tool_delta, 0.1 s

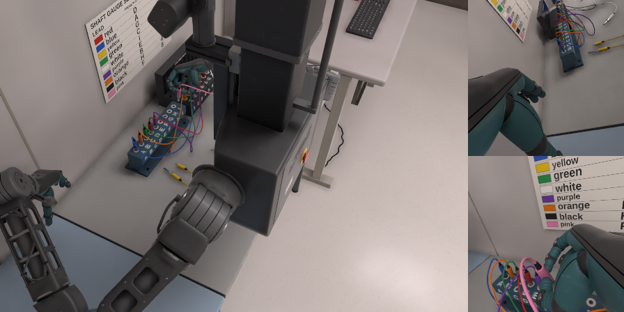R -154 941 1075, -29 70 -66, -95 -11 30, 1, tips 17 35 106, 21 57 109, 6 45 63, -10 44 55. L -426 922 626, 0 100 0, -10 0 -100, 96, tips 15 12 123, 21 -106 124, 4 -106 125, -13 -107 122. Base. Camera 1148, 3 76 65, 100 -3 0

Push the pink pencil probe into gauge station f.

R504539519498510514499t505514493i500485490m500500500r500500500 L500500500500500500500 B500500500
